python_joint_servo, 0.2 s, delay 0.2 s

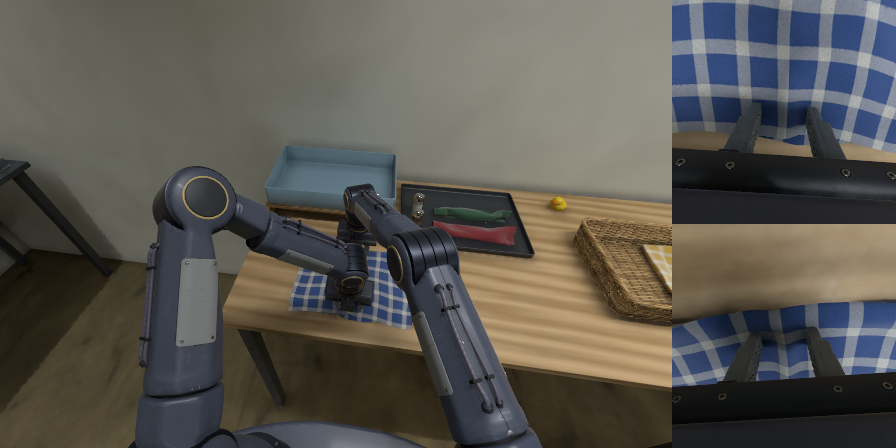R joints -26 83 -17 37 -2 69 24, 633 32 14, 0 0 -100, -2 -100 0, 45. L joints -2 56 26 104 -71 46 76, 457 34 16, 15 0 -99, -2 -100 0, 45. Torso joints 569. Base. Head 8 45. Camera 53 12 725, 70 10 -71, 14 -99 0
right.servo_j([-0.445, 1.442, -0.300, 0.638, -0.029, 1.198, 0.416])
right.gripper.move(0.045)
left.servo_j([-0.042, 0.978, 0.458, 1.822, -1.235, 0.809, 1.333])
left.gripper.move(0.045)
torso.move(0.569)
base.move(0.000, 0.000, 0.000)
head.move(0.141, 0.786)

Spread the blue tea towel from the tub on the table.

right.servo_j([-0.440, 1.454, -0.299, 0.625, -0.028, 1.208, 0.414])
right.gripper.move(0.035)
left.servo_j([-0.042, 0.981, 0.455, 1.822, -1.238, 0.806, 1.334])
left.gripper.move(0.035)
